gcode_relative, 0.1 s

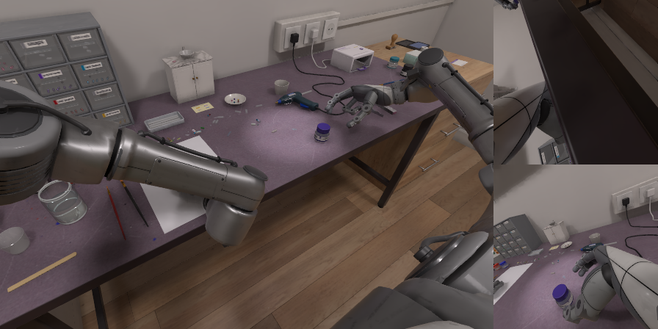R 534 -633 819, 7 82 -57, 100 -8 0, 69, tips 12 8 133, 25 94 136, 7 94 135, -11 43 71. L 598 -161 761, 82 51 -26, -53 85 0, 9, tips 17 -32 122, 18 -69 124, 7 -47 79, -11 -43 71. Camera 125 -49 1228, 62 -39 -68, -53 -85 0

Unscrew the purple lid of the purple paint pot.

T1 G91 G1 X0.0 Y0.0 Z0.0 A0.0 B0.0 C0.0 S69.2
T2 G91 G1 X0.0 Y0.0 Z0.0 A0.0 B0.0 C0.0 S13.6
